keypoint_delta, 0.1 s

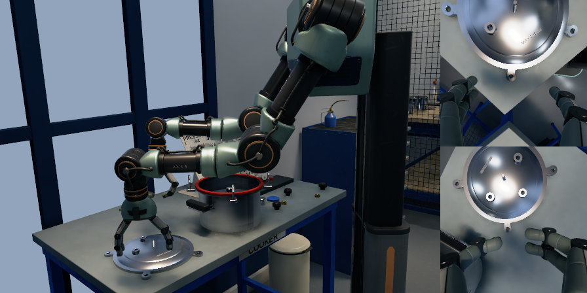R -224 422 1233, -4 98 -19, -99 -1 16, 30, tips 0 -24 129, 12 23 130, -12 23 131. L -220 463 961, 3 99 11, 100 -3 1, 112, tips 0 65 146, 12 -64 147, -12 -64 147. Base. Camera 556, -1 20 98, 100 4 0

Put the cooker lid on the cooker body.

R482529483503504514494502515t500498500i500502500m500502500 L499526501473507491504494490t500493500i500511500m500511500 B500500500
